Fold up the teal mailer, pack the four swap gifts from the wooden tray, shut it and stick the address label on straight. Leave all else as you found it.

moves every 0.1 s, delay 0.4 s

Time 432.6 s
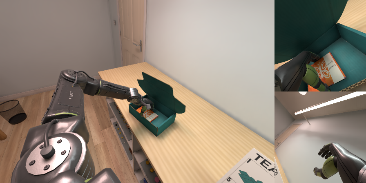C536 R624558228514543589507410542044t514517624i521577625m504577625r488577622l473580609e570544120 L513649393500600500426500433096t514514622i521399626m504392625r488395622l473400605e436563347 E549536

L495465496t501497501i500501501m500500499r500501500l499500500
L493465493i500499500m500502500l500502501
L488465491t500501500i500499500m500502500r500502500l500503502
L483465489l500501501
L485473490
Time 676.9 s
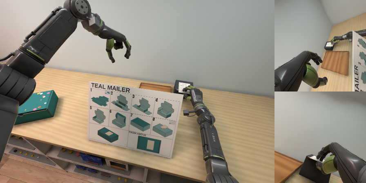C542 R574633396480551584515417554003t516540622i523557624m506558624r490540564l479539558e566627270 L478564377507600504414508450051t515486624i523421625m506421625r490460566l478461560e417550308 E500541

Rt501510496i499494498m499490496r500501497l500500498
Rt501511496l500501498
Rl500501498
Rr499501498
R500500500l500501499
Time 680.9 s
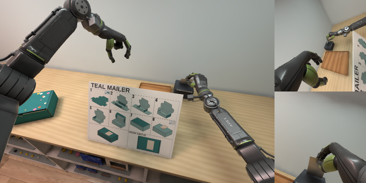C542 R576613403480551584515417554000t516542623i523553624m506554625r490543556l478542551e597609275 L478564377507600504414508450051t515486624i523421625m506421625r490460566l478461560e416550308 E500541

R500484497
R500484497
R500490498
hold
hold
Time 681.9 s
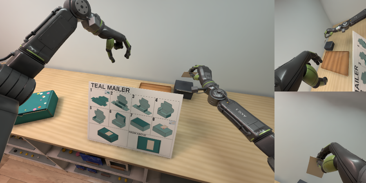C542 R577600403480551584515417554000t516543622i523553624m506554625r490543556l478542551e606597277 L478564377507600504414508450051t515486624i523421625m506421625r490460566l478461560e416550308 E500541

R504475489t500509497
R504475488
R503476487
R503476486
R504476485
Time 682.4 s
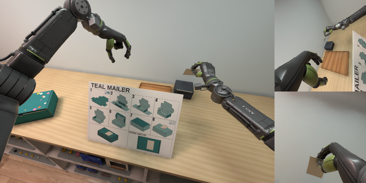C542 R578594401480551584515417554000t516543622i523553624m506554625r490543556l478542551e611590275 L478564377507600504414508450051t515486624i523421625m506421625r490460566l478461560e416550308 E500541

R504477484
R503477483
R502477481
R502477479
R502477477
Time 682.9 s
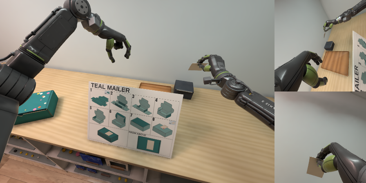C542 R581582394480551584515417554000t516542623i524553625m507554625r490543556l478542551e619580271 L478564377507600504414508450051t515486624i523421625m506421625r490460566l478461560e416550308 E500541

R501479478
R500486486
hold
hold
hold
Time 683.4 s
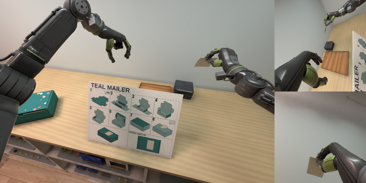C542 R583570385480551584515417554000t516542623i524552625m507554625r490543556l478542551e625571262 L478564377507600504414508450051t515486624i523421625m506421625r490460566l478461560e416550308 E500541

hold
Rt501509497m499496498
B500501500
B501506500
B501512500
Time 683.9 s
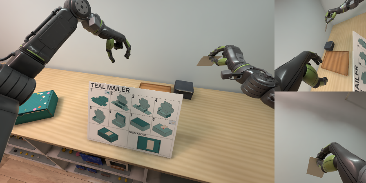C542 R583566380480551584515417554000t516542623i524552625m507554625r490543556l478542551e626569260 L478564377507600504414508450051t515486624i523421625m506421625r490460566l478461560e416550308 E500541

R496498499 B501519500
B502525500
B503531500
B503537500
B504542500
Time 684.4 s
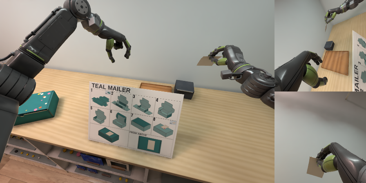C542 R583566380479551584515417554000t516542623i524553625m506554625r490543556l478542551e624569260 L478564377507600504413508451051t515486624i523421625m506421625r490460566l478461560e414550309 E500541

B505547500
B505552500
B505556500
B505559500
B505563500
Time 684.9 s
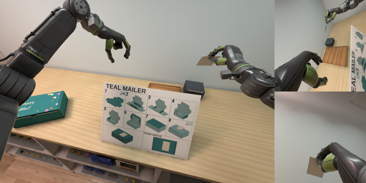C542 R583566380479551584515417554000t516542623i524553625m506554625r490543556l478542551e623569260 L477564377507600504414508450051t515486624i523421625m506421625r490460566l478461560e413551309 E500541

B505565500
B506567500
B506569500
B506569500
B506569500
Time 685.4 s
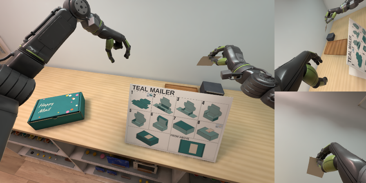C542 R583565380479551584515417554000t516542623i524553625m506554625r490543556l478542551e626569260 L478564377507600504414508450051t515486624i523421625m506421625r490460566l478461560e415551308 E500541

B507569500
Rt502509497i498493497 B506568499
B506567500
B506565500
B505562500
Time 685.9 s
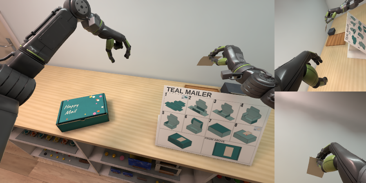C542 R583565380480551584515417554000t516542623i524553625m506554625r490543556l478542551e622569260 L478564377507600504414508450051t515486624i523421625m506421625r490460566l478461560e412550309 E500541

B505559500
B505555500
B505551500
B504546500
B504541500
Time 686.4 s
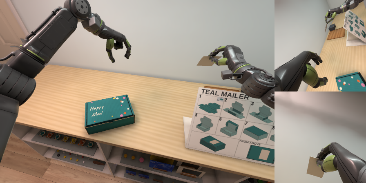C542 R583565380480551584515417554000t516542623i523553625m506554625r490543556l478542551e627569260 L478564377507600504414508450051t515486624i523421625m506421625r490460566l478461560e417550308 E500541

B503536500
B502530500
B502524500
B502518500
B501511500
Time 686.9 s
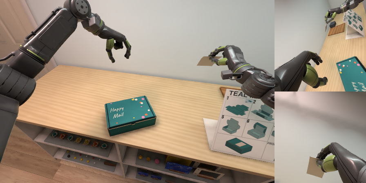C542 R583565380480551584515417554000t516542623i523553625m506554625r490543556l478542551e627569260 L478564377507600504414508450051t515486624i523421625m506421625r490460566l478461560e417550308 E500541

B500505500
hold
hold
hold
hold
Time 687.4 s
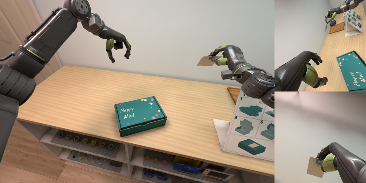C542 R584565380480551584515417554000t516542623i523553625m506554625r490543556l478542551e627569260 L478564377507600504414509450051t515486624i523421625m506421625r490460566l478461560e417550308 E500541

hold
hold
Ri498492497m500497499
hold
hold
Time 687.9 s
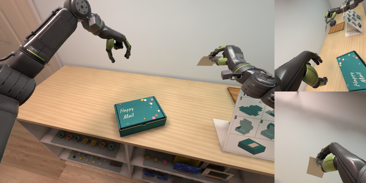C542 R583565380480551584515417554000t516542623i523553625m506554625r490543556l478542551e626569260 L478564377507600504414508450051t515486624i523421625m506421625r490460566l478461560e416550309 E500541

R484502497501497500500 L500507497500501501500
R468506495501494501500 L501514495
R461509494501494501500 L500517496499501501500
R461508492502494501500 L500516496499502502500
R462509492502493501500 L503517495499502502500
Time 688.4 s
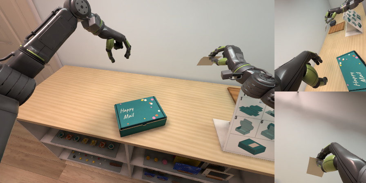C542 R583565380480551584515417554000t516542623i523552625m506554626r490543556l478542551e626569260 L478564377507600504414508450051t515486624i523421625m506421625r490460566l478461560e416550309 E500541

R463511492501493501500e492512511 L504516495499502502500
R465512491501493502500 L503516495
R466512490502493502500 L502515495500502501500
R466513489502494501500 L501516495499502501500
R465512488502494501500 L502516494499502502500
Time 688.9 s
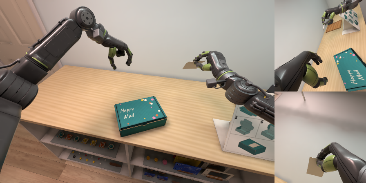C542 R566570377470548582511416553000t516542623i523552625m506554626r490543556l478542551e623575264 L479572376504600503412505453051t515486624i523421625m506421625r490460566l478461560e416555308 E500541

R464513485501493501500e490515508 L502516495
R463514482501493501500 L502517495499502502500
R463514481502493501500 L501517495
R464515481502493501500 L502516495500502501500
R466516482501494501500e487519504 L502516495500502502500
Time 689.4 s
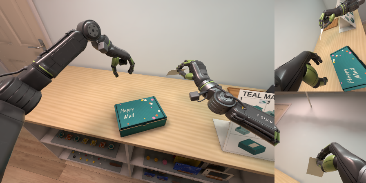C542 R545578372458545579506415552000t516542623i523552625m506554626r490543556l478542551e618585268 L481583373501600501410501456051t515486624i523421625m506421625r490460566l478461560e415560308 E500541

R467517483501494501500 L503515495499502502500
R470518485502493501500 L504516494
R474519488501493502500e485521499 L503516495499501501500e501505500
R479518491501493502500 L502516495499502502500
R484518493501494501500 L502516495500502502500
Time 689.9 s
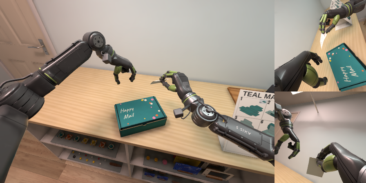C542 R525586362447542574502414550000t516542623i523552625m506554626r490543556l478542551e612595271 L483592371498600500409498459051t515486624i523421625m506421625r490460566l478461560e415565308 E500541

R488518495501496500500 L503517495500502502500
R491518497 L503516496499502501500
R493519497e489514495 L503516495499502501500
R494520497 L503517495499501502500
R495520497 L503516495499501502500
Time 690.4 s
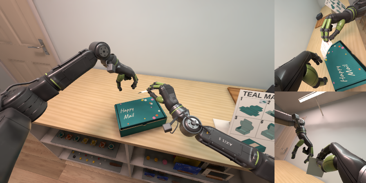C542 R513596357438539568498412548000t516542623i523552625m506554626r490543556l478542551e605606269 L484601369495600498408494462051t515486624i523421625m506421625r490460566l478461560e416568308 E500541

R497519498 L503515495500502501500
R498511498 L501508497500501501500
L500502498
hold
R500499499
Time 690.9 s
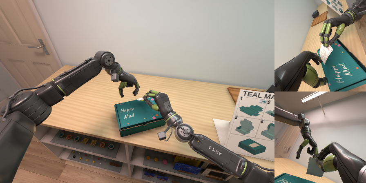C542 R508607356437539567497412548000t516542623i523552625m506554626r490543556l478542551e599614265 L486611367491600497407491465051t515486624i523421625m506421625r490460566l478461560e417572308 E500541

hold
hold
hold
hold
hold
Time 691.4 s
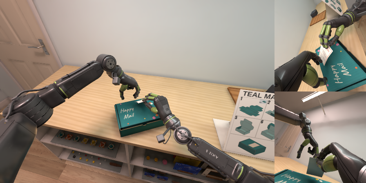C542 R508611355437539567497412548000t516542623i523552625m506554626r490543556l478542551e597616263 L487614367490599496407489466051t515486624i523421625m506421625r490460566l478461560e418574308 E500541

R500499500
hold
hold
hold
R500504497502503503500e495505496
R501510495503505506500
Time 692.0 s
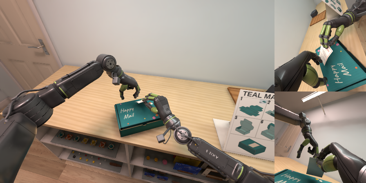C542 R508611355437539567497412548000t516542623i523552625m506554626r490543556l478542551e597616263 L487614367490599496407490466051t515486624i523421625m506421625r490460566l478461560e418574308 E500541

R500511496502503505500t501510496m500495498
R499507498t501509496i499493497m500496498
R500506497 L501499499
R501507495499500499500 L502500500500500501500
R502508493498500499500 L503502500499500502500
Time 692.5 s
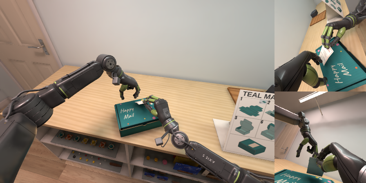C542 R508614355438534570503411546000t516542623i523552625m506554626r490543556l478542551e596619261 L487614367490599496407490466051t515486624i523421625m506421625r490460566l478461560e418574308 E500541

R502508493498500499500 L504504499499500502500
R501509494498500499500 L506506499500500502500
R500508494497500499500 L507507500500500502500
R500508495496500499500 L508508501
R501507497496500499500 L510509500499500501500
